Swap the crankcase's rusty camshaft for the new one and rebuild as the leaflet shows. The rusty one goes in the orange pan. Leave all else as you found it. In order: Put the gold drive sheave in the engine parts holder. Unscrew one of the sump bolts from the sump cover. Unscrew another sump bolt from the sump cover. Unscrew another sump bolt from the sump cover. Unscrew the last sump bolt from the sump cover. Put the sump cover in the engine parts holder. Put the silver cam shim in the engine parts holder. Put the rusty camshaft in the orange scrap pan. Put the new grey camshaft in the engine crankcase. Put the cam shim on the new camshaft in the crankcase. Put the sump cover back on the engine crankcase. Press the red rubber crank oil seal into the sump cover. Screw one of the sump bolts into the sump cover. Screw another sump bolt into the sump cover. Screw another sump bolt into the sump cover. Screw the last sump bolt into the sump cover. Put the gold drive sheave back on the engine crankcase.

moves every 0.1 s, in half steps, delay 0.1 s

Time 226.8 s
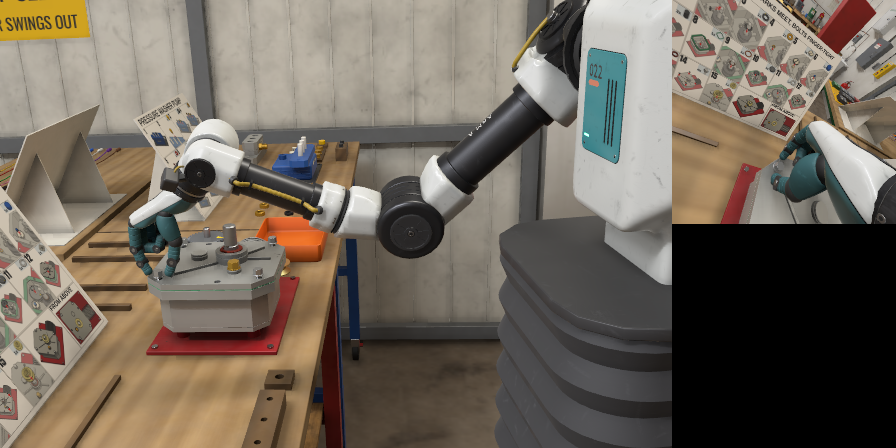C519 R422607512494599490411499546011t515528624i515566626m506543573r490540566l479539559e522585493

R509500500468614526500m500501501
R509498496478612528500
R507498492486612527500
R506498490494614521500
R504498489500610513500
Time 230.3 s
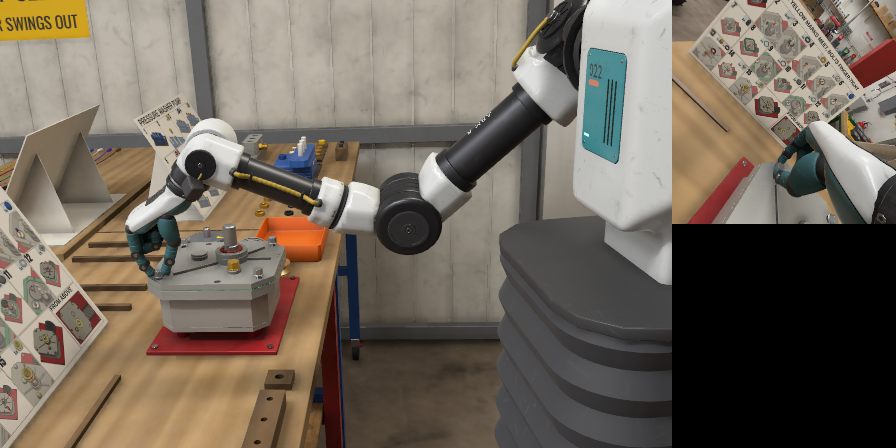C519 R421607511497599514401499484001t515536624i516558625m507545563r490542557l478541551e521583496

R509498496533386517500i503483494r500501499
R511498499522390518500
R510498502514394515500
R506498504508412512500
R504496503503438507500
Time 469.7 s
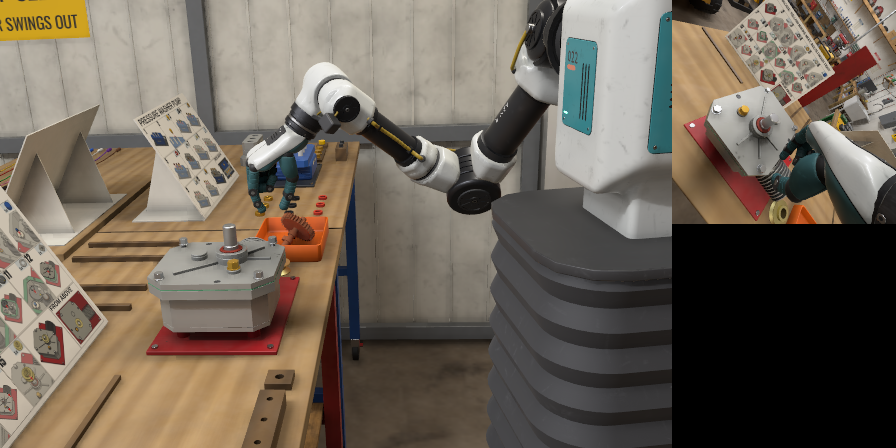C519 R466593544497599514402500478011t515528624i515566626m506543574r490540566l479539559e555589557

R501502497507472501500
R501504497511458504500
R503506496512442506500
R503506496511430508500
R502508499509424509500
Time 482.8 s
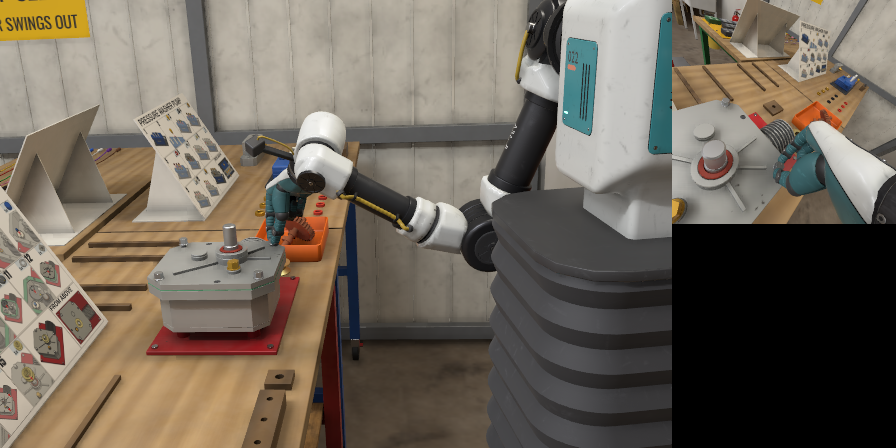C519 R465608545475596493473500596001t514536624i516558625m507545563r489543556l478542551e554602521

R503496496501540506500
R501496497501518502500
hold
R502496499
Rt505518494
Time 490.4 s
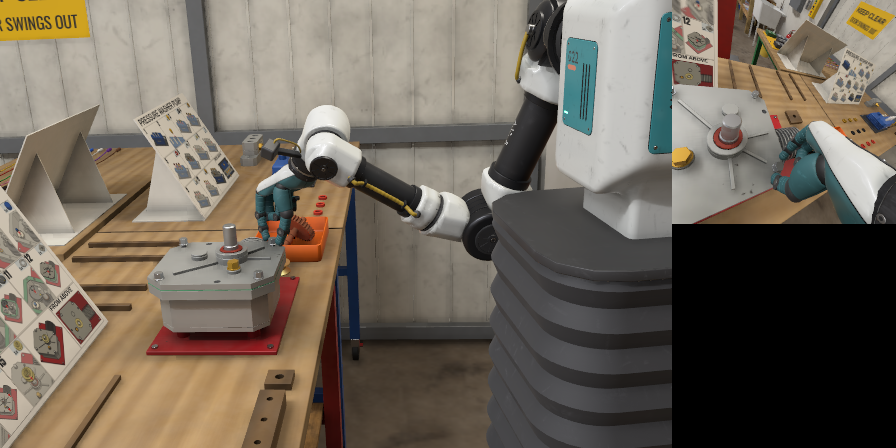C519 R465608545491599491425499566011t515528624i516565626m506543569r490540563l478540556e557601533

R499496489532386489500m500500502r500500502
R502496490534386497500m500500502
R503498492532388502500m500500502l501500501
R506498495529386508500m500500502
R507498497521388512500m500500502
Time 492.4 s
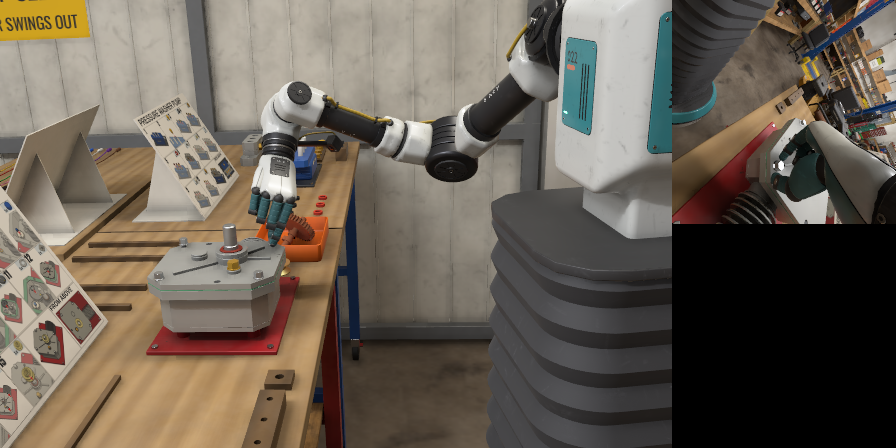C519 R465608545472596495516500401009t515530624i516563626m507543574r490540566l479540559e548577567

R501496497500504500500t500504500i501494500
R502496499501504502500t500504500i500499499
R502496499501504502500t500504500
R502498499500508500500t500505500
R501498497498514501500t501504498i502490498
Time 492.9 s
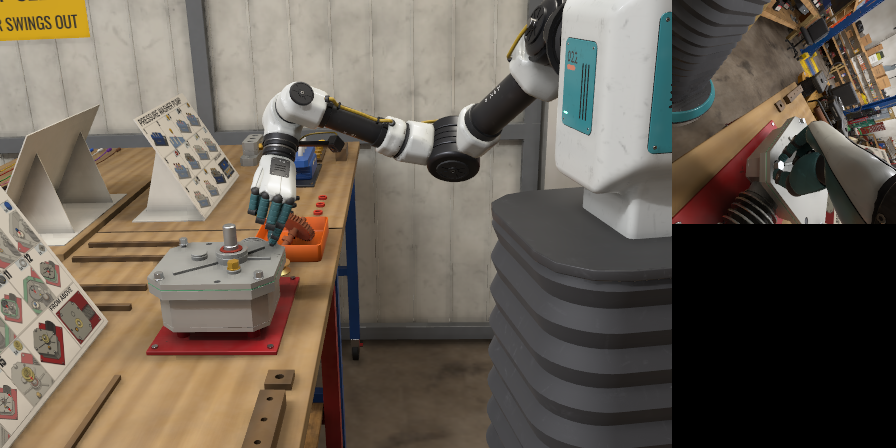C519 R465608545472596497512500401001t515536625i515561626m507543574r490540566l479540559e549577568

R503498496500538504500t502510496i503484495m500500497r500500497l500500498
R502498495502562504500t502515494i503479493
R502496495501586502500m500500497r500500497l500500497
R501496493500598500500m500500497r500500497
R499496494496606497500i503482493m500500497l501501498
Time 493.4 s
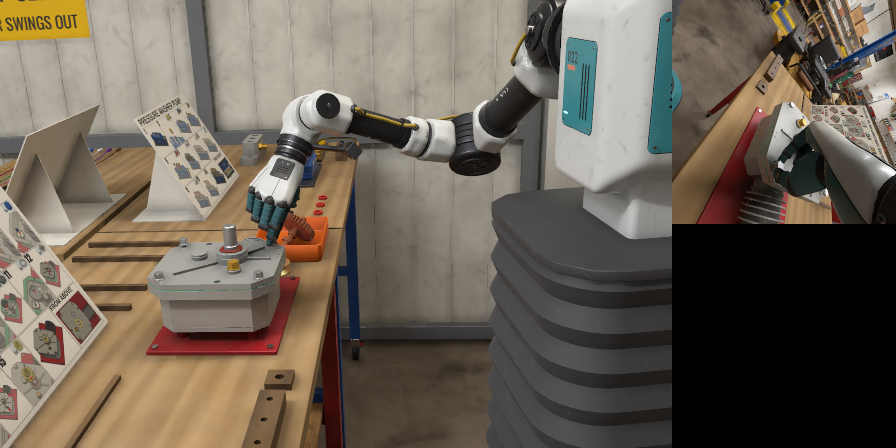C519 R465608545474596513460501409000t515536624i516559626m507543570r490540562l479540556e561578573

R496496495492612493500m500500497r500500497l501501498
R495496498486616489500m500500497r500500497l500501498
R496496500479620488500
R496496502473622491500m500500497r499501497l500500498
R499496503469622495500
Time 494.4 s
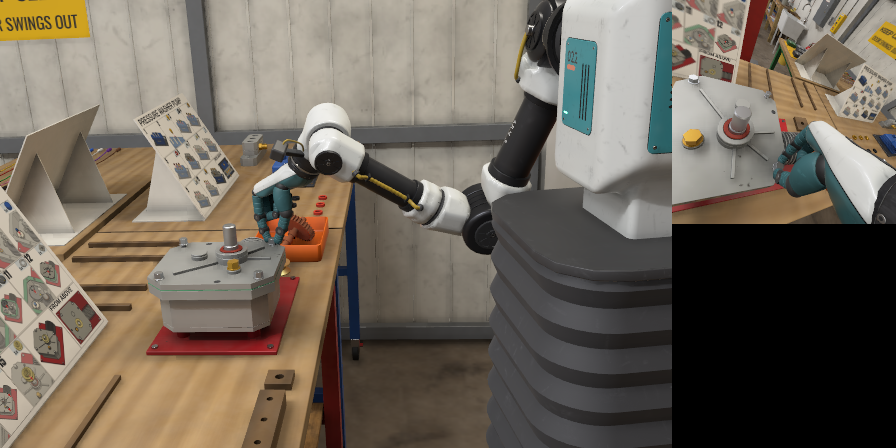C519 R465608545490599490426499567001t515535624i516558626m507544563r490542556l478542551e557600536

R506498495490610520500
R504496494496590515500
R502496495498568510500
R502496495500540504500
hold
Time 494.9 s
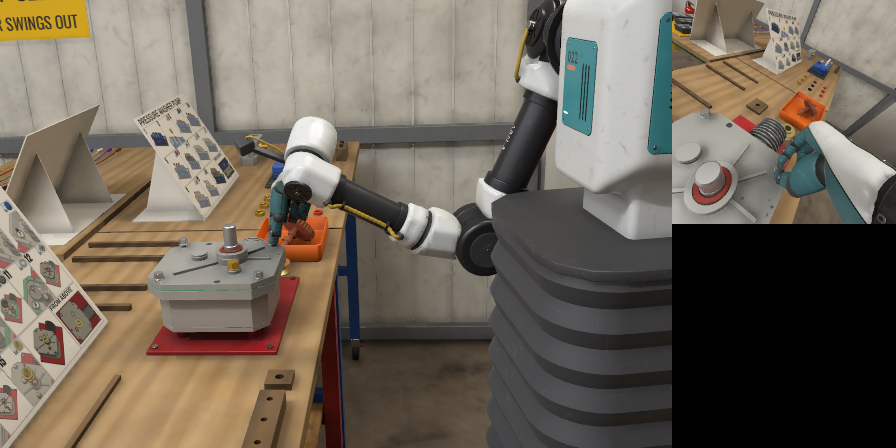C519 R465608545471596498493500600001t513536624i516558625m507545563r490543556l478542551e551602515

hold
hold
hold
Rt505516494
hold
hold
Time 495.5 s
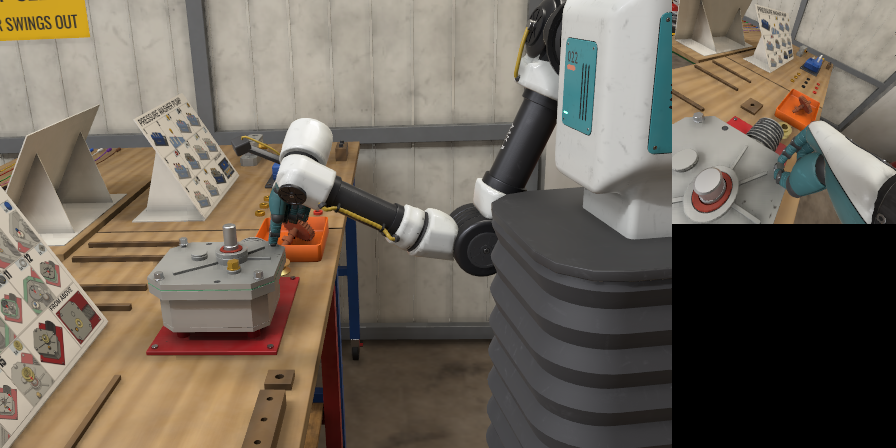C519 R465608545471596500497499600001t514536624i516558626m507545563r490543556l478542551e550601513

Rt503512496i502488496
Rt501503499i501496499
R501494497500492500500t500499500i500501500
R501494497499480498500t500497500i500503500
R500496500501452493500t500495500i499505499m500500501
R499498503504426489500t501494500i499506499m500500502r500497503l500500503
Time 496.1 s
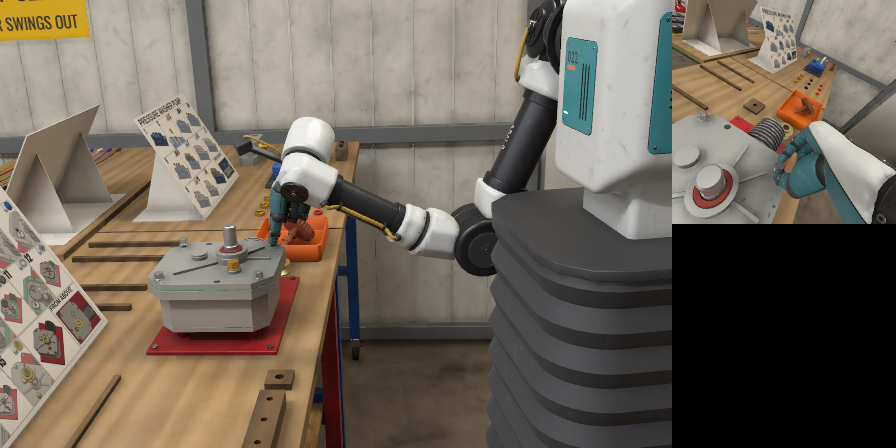C519 R465607544471596498491500600004t514534624i516561626m507545563r490543556l478542551e550601514

R499496503507406483500i499504500m500499507r500498506l500499504
R498494501513394480500m500499505r500499504l501498506
R496494497519388480500m500498505r500500503
R496496495524386482500i500499500m499498504r500500502l500500502
R497496493530388483500r500500502l500500502
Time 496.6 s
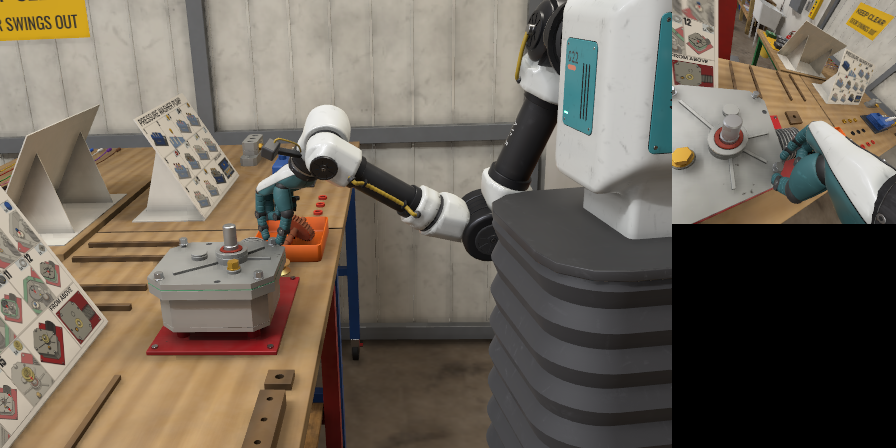C519 R465607545491599491424499565011t515528624i515566626m507543569r490541561l479540557e557601533

R500496491532388489500m500500502r500500502
R502498490534386497500r500500502l501499502
R505498491532386502500m500501501r500500502l500499501
R506498495527386509500m500501501r500500502
R505498497521386512500
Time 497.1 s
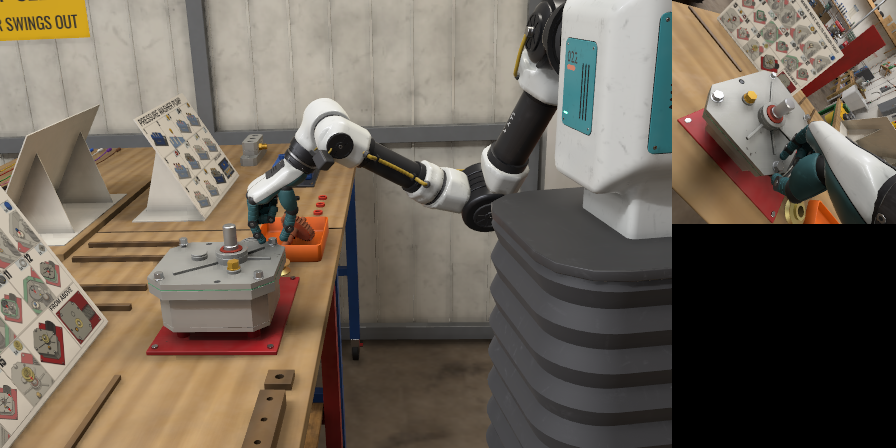C519 R465607544497599515403500476011t515528624i515566626m507542572r490540565l479539559e560594552

R506498499514390511500m500501501
R504498500509392509500m499501502
R507500497503394505500
R503496501499396503500
R499494503497406499500
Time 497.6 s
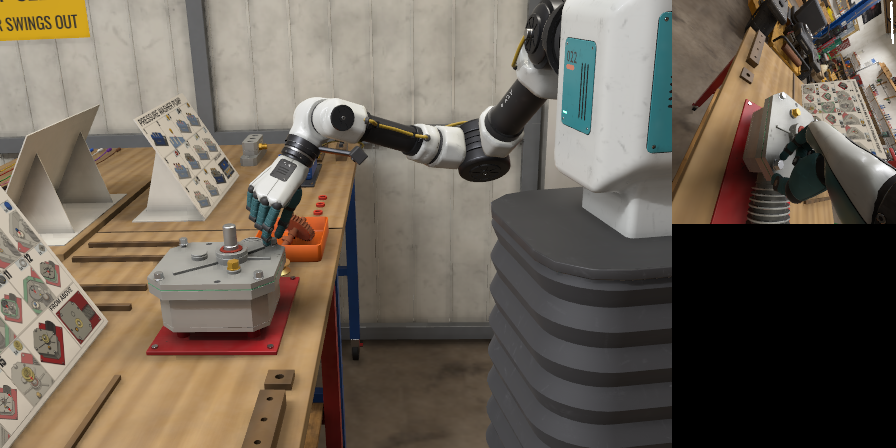C519 R465608545473595514460502408011t515528624i515565626m506543574r490540566l478539560e561578573

R496494502497420495500
R498496501497446495500
R501498497498472496500
R504498498
hold
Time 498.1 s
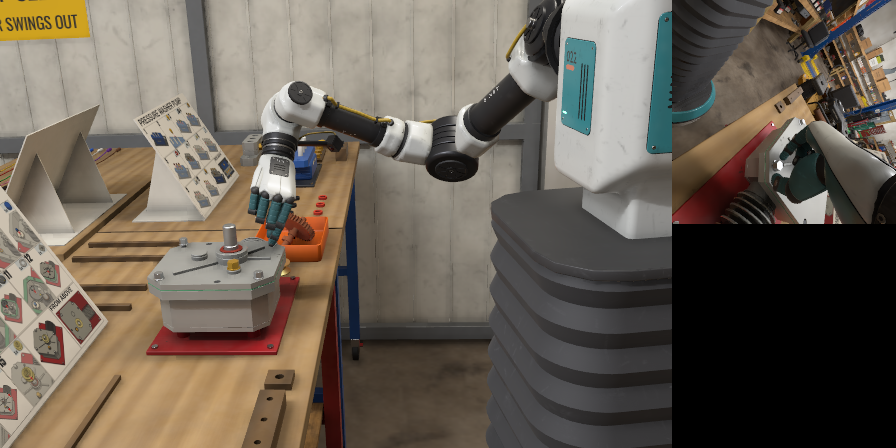C519 R465607545472596495516500401011t515528624i515565626m506543575r490540566l478539560e548577567

hold
hold
hold
R500498500
R500500500
hold
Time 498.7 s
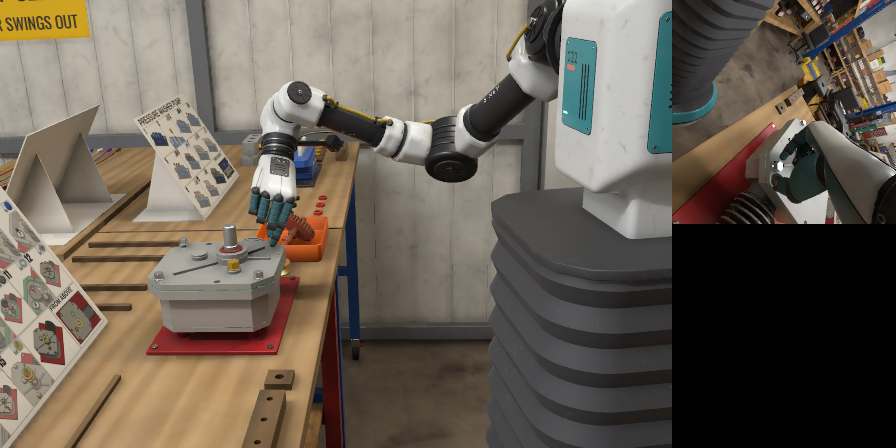C519 R465607545472596495517500401011t515528624i515565626m506543575r490540566l478539560e548577567

hold
hold
R501496497502502499500t501503501i501494500
hold
R503496496500504500500t500504500i500494500
R504496498t500505500i500496500
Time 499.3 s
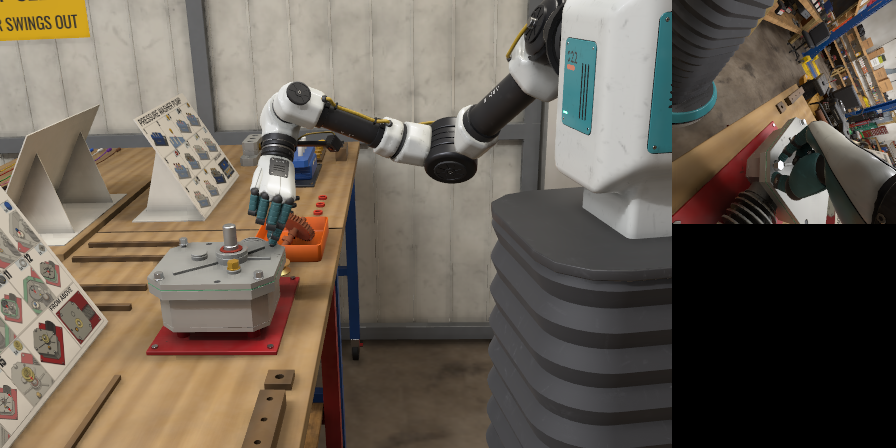C519 R465608545472596496516501401007t515530625i516561626m506543575r490540566l478539560e547577567

R502496499500504500500t500505500i500499500
R502496499500504500500t500505500i500500499
R502496499501508502500t500505500
R502498499501514502500t500504498i501493498m500500499
R503498496500538504500t501509496i502485496m500500497r500500498l501500498
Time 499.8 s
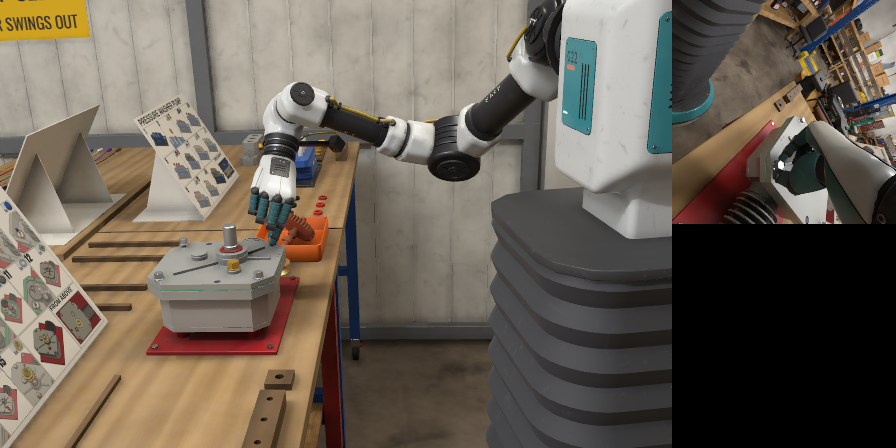C519 R465608545472596498509501400001t515536625i515561626m506544575r490540566l478539560e550577569

R502498495500562504500t502515494i504479493r500500497
R502496495501584502500t502516494m500500497r500500497l501501497
R501496493500598500500m500500497r500500497
R499496494496606495500m501500497r500500497l501500498
R497496495492612493500m501500497r500500497l500500498
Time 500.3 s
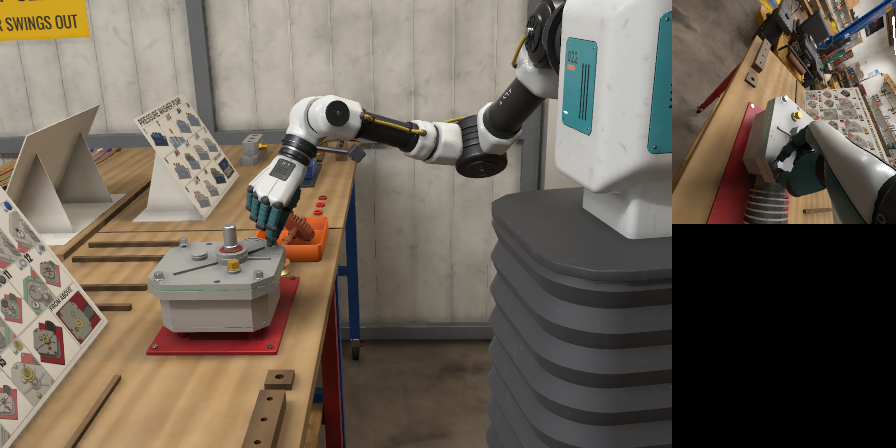C519 R465608545477596516444500417000t514536624i519559626m506544570r490540562l479540556e563580571

R496496497486616489500t504516494m500500497r500500497l500500498
R497496499480622487500
R498496501473622491500m500500497r500501497l500501498
R499496503469622495500
R502496504466622503500t504517494m500500497l500501498
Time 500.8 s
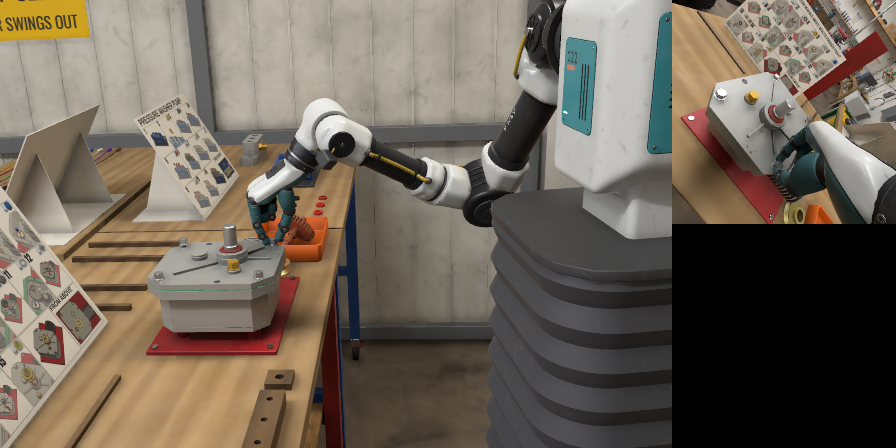C519 R465608545499600507400499501000t515536624i519558626m506544565r490541558l479541553e560596548

R504496503465624510500
R505496502468624518500t505517494i500482493m500501498r499501499l500501499
R506496499475622521500
R507498497482618522500
R506498495488612521500i502483494r500501499
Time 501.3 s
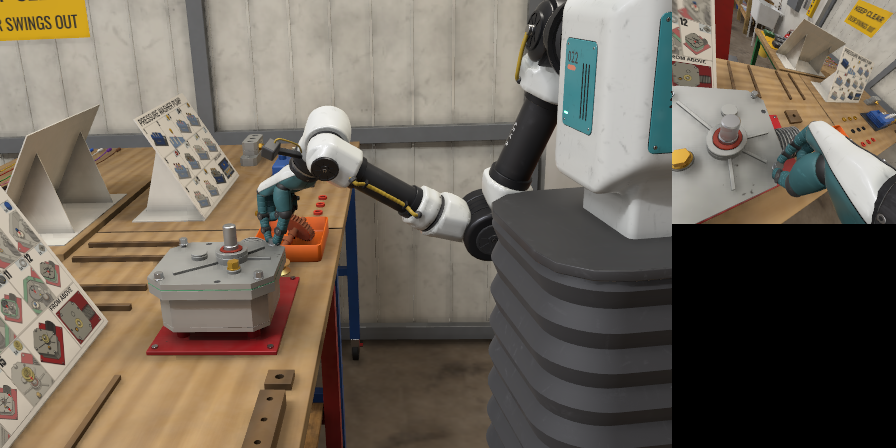C519 R465608545485598489440499580001t516535624i516558626m506545562r490542556l478542551e557601531

R504496494494594516500
R502496495498570510500
R500496496500542504500
hold
R501496497
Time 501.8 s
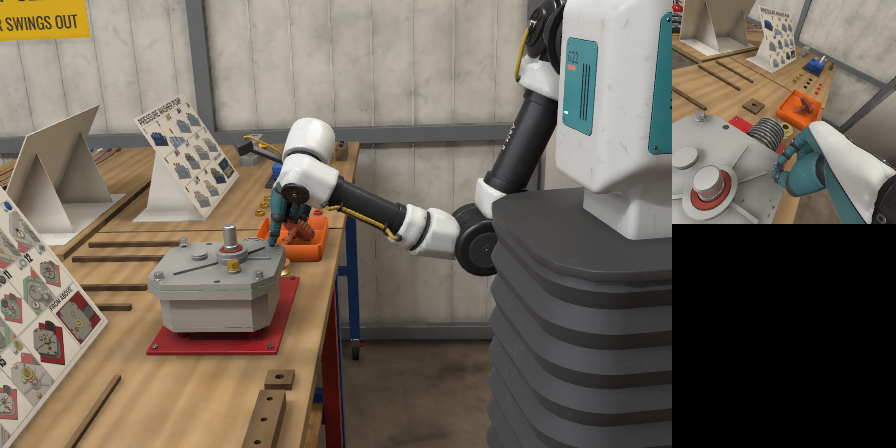C519 R465608545471596499496500600001t516535624i516558626m507545562r490543556l478542551e550601514

hold
hold
R501496497500502500500t502512496i502488496
Rt501504499i501496499
R499496498500492500500t500499500i500501500
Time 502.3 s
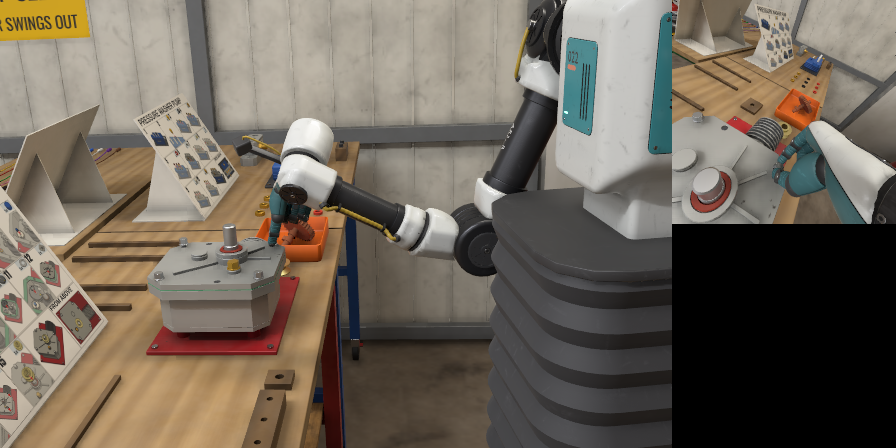C519 R465608545471596500497500600001t516535624i516558626m507545562r490543556l478542551e550601513

R499496498501478497500t500497500i499503500
R500496500501452493500t500495500i499506500m500500501r500500501
R499496503503426488500t500493500i499508499m500500502r500497503l500500503
R499496503507406483500t499496500i499505499m500499507r500498506l501498505
R498496501513394480500t499499500i500501500m500499505r500499504l501497504
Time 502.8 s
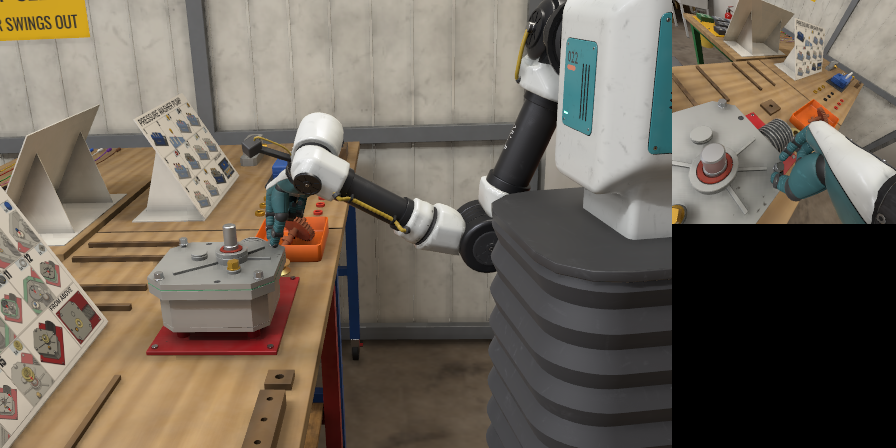C519 R465608545478597491461500592012t516528624i515566626m507545564r490541558l478542553e553602519

R496496497519388480500i500499500m500499507r500500503l500498504
R495494494524386482500m500500505r500500502l500499504
R496494491528386484500m500500505r500500502l500500503
R499496489532388489500r500500502
R503498492534388497500r500500502
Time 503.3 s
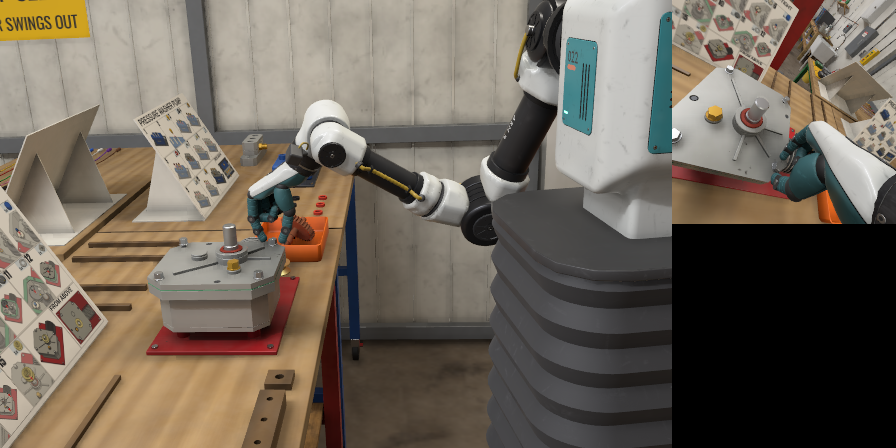C519 R465607545500600502403500523011t515528624i515566625m507543573r490540563l478539559e558598541

R505498493532386502500r500500502
R506498495527386509500r500500502
R507498497521386512500
R506500499514388511500
R504498500507390510500
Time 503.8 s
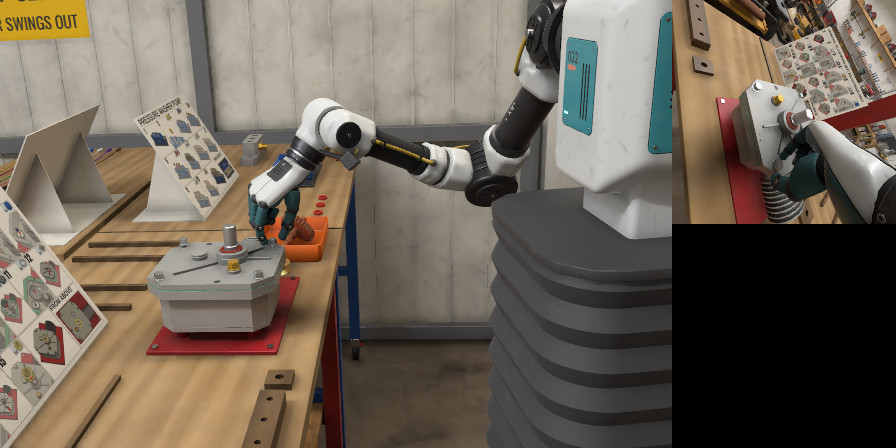C519 R465607545483596521425501434011t515528624i515565625m507543574r490540566l478539559e563588562

R503498501503394505500
R500496504499398503500
R499496503497406499500
R498496501497420495500
R499496498497446495500
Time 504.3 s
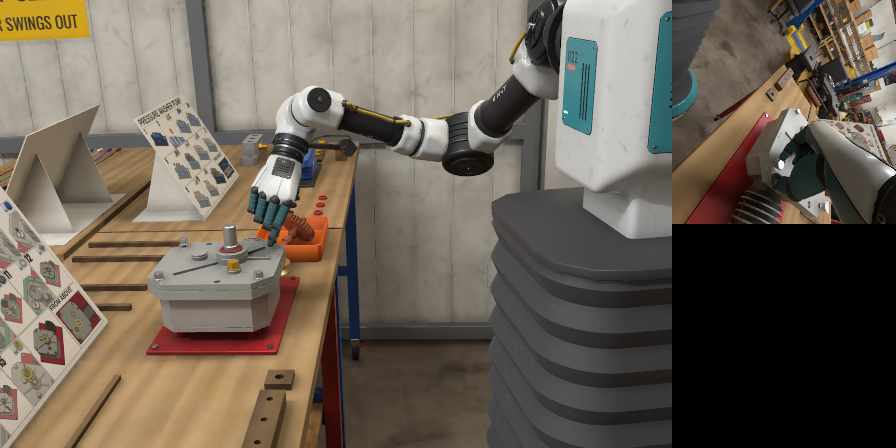C519 R465608545470595501499501400011t515528624i515565625m507543574r490540566l478539559e555576572

R500496496498474496500
hold
hold
R503496501
Rt500505500i501495500
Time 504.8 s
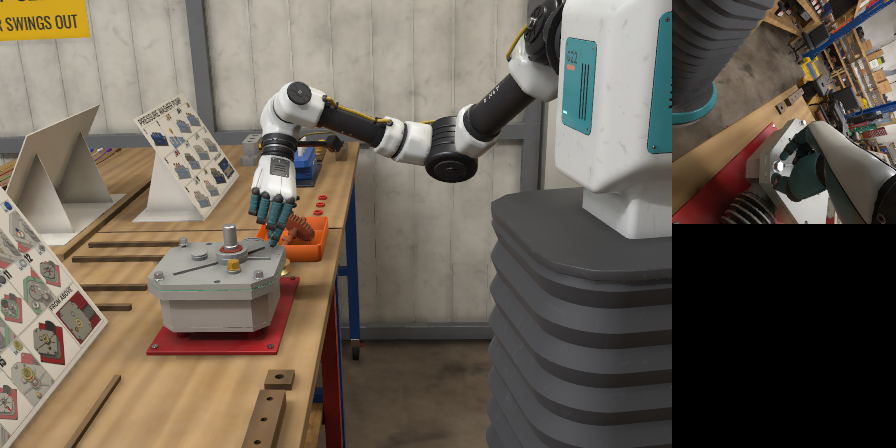C519 R465608545472596495517500401011t515528624i515565625m507543574r490540566l478539559e548577567

hold
R502498499502502499500t500505500i501495500
R502498499502504499500t500505500i500495500
R502498499501504502500t500505500i499500500
R502498499501504502500t500505500
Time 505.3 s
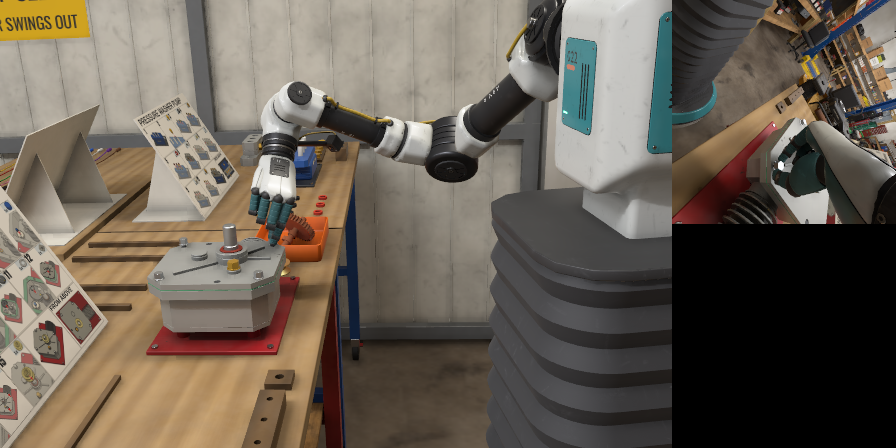C519 R465608545472596496515500401002t515535625i515561626m507543574r490540566l478539559e548577568

R502498499500504500500t500504498i501493498
R501496497500508500500t501509496i503485495m500500497r500500497l501500498
R500496496499518503500t502514494i504479493
R501498497500544504500t502515495m500500497r500500497l501501497
R503498496502568504500t501516494m500500497r500500497
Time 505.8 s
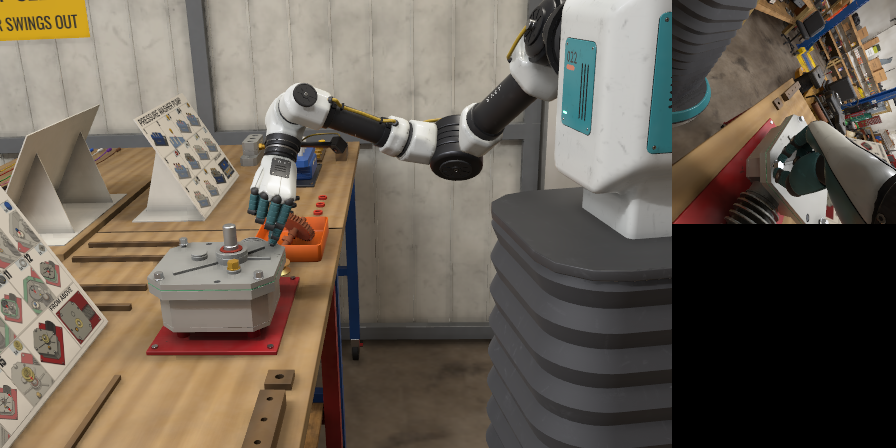C519 R465608545471596500500500400000t515536624i518559626m507543571r490540563l479539557e553576571

R503498496501588502500m500500497r500500497l500500498
R499498494500598500500t502515495m500500497r500500497l500500498
R497496495496606495500t504515495m500500497r500500497l500500498
R496496495491612491500
R495496498485618487500m500500497r500501497l500501498
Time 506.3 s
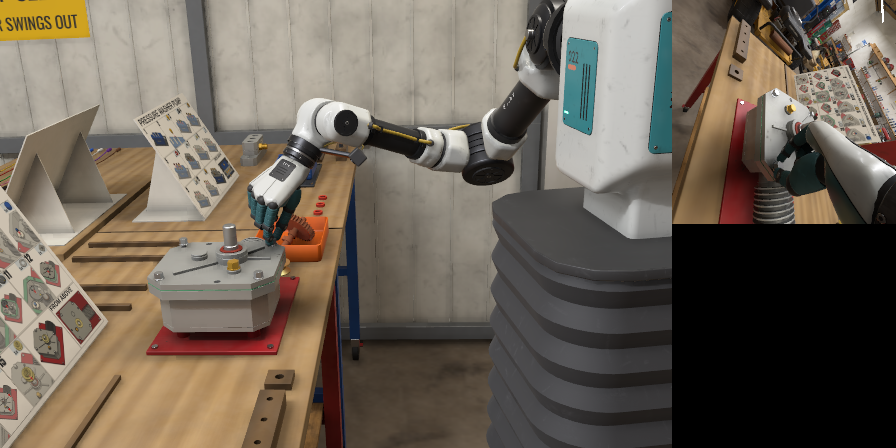C519 R465608545480596518434500425000t515537624i518559626m507544567r490540559l479540554e563581571

R496496500479620488500
R497496504472622493500
R500496504468622498500t503516494i501482493m500501498r500501499l500501499
R503496505467622505500
R504498505466622512500
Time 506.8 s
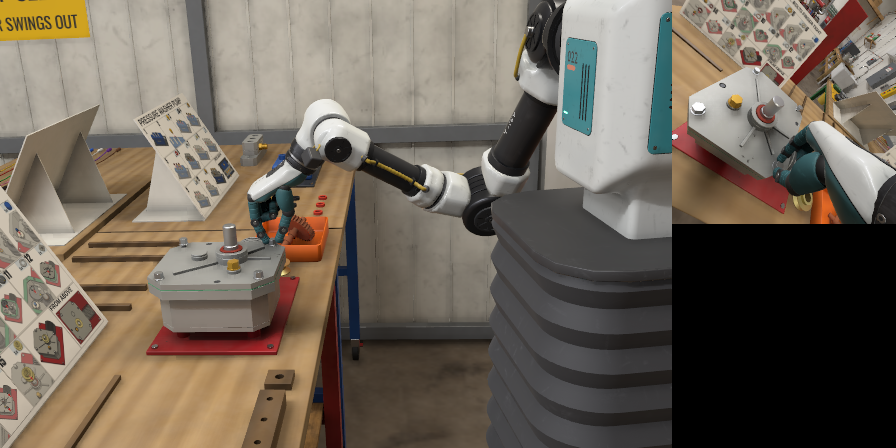C519 R465608545500600503401500516000t515536624i517559626m507544563r490541557l478541552e560596548

R506498504471620518500r499501499l500500499
R507498501475620521500
R508498498484616521500
R507496497492610520500
R505496496498586514500
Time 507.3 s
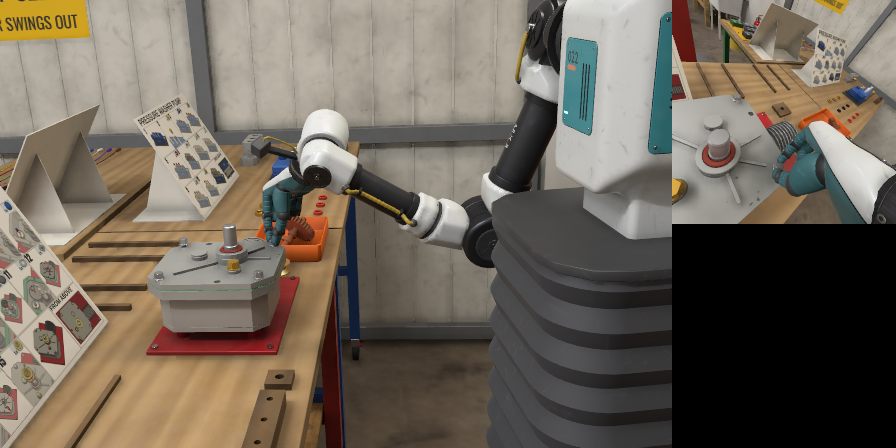C519 R465608545478597490460500592001t516536624i517558626m507545563r490542556l478542551e555602525

R503496496500562509500
R501496497500534504500
R502496499
hold
Rt505517494i502484494r500501500
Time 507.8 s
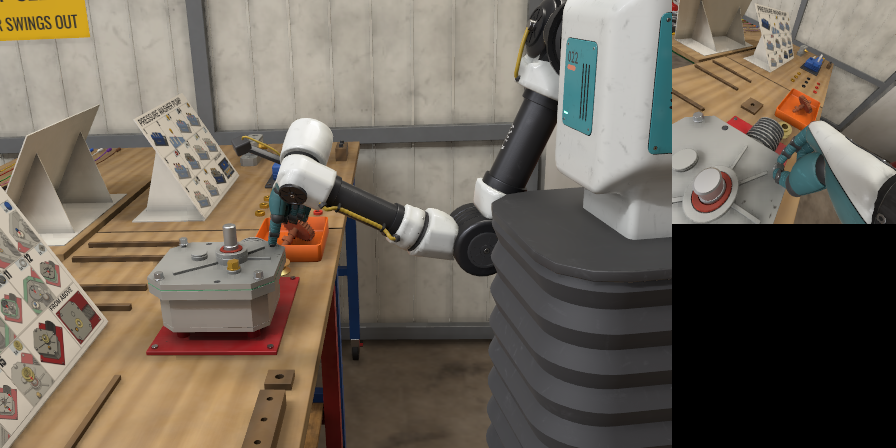C519 R465608545471596499497500600001t515535624i517558626m507545563r490542556l478542551e550601513

hold
Rt502511497i501490497
R502496499501502502500t500502500i501498500r500499500
R502496499500500500500t499498500i501502500
R502496499500490500500t499497500i500504500
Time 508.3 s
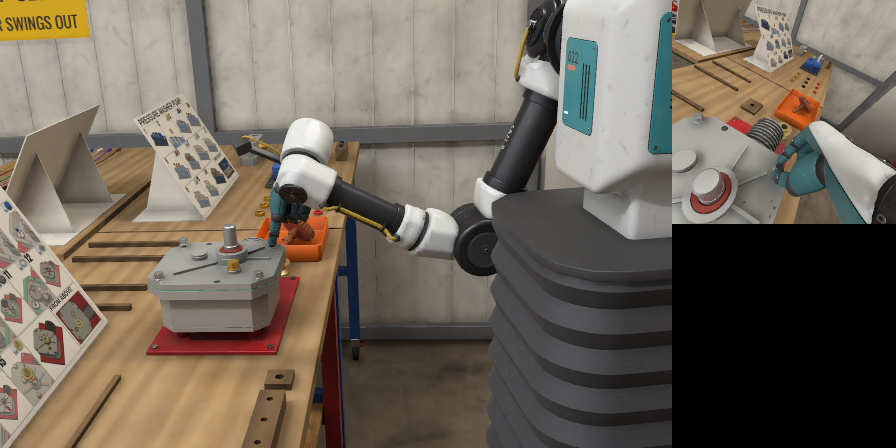C519 R465608545470596500497499600003t516534625i516558626m507545563r490542556l478542551e550601513

R500496500501470497500t499494499i499507499m500500502r500500501l500499501
R500498500503444492500m500497504r500499502
R498496501505418487500t500497500m500499507r500499506l500499504
R498496501508400480500m500500504r500499504l501498505
R497494499514392478500m500500503l501499506
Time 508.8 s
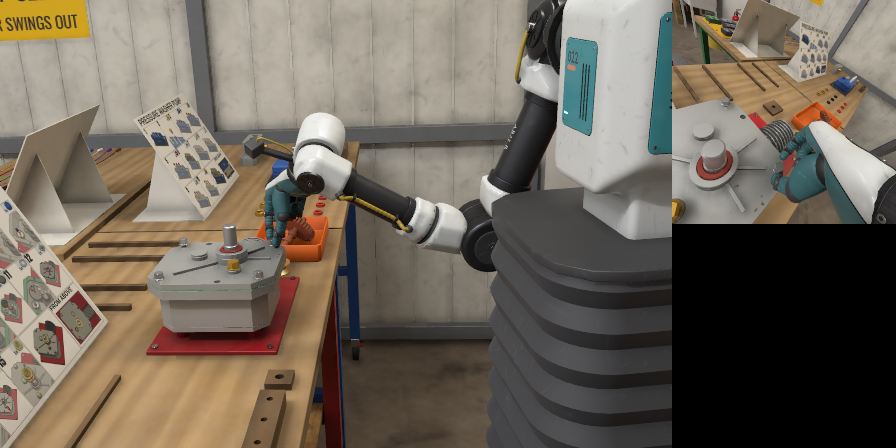C519 R465608545479597491457499590011t515528624i516566625m507543568r490541560l478540554e554602521

R496494495521388479500t500501500m499500502r500500502
R497496493527386482500
R497496490530386488500m500500502r500500502l501500502
R500496491531386491500m500500502r500500502
R501496493532388498500m500500502r500500502
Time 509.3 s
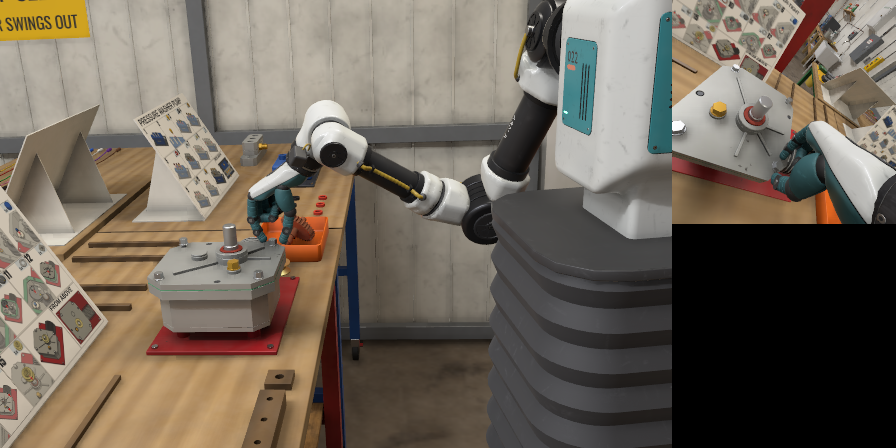C519 R465608545500600503402499518011t515528625i516566625m506543571r490541563l479539559e558598542

R504498494531386505500m500500502r500500502
R506498495525386510500m500501502
R507498497520386513500
R506498499512390512500
R506498499506392508500
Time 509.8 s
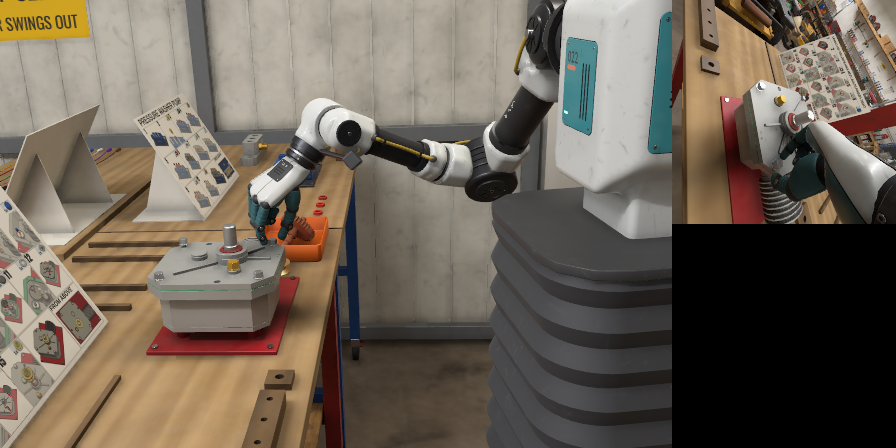C519 R465608545482596520428501430011t515528625i515566625m506543574r490541566l479539560e564586565

R503498501502394504500
R499496503498398501500
R496496502496410497500
R497494499497426495500
R499496498497454495500
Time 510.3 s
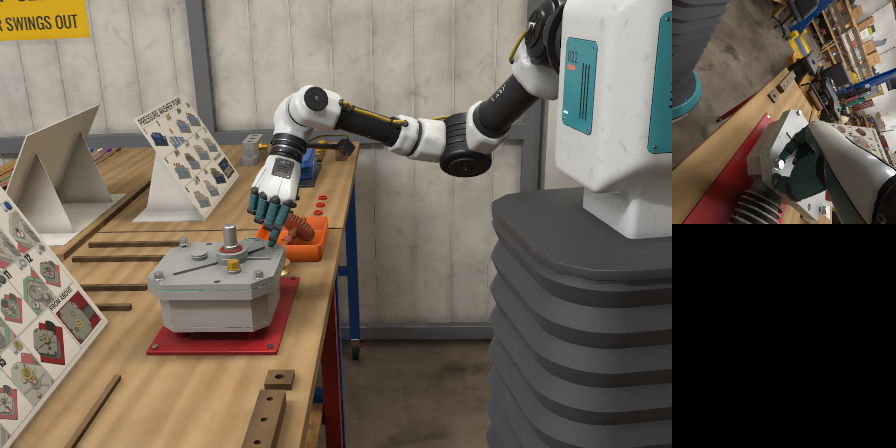C519 R465608545470596500503501400011t515528625i516566625m506543574r490541566l479539560e554576571

R501496497499480498500
hold
hold
hold
hold
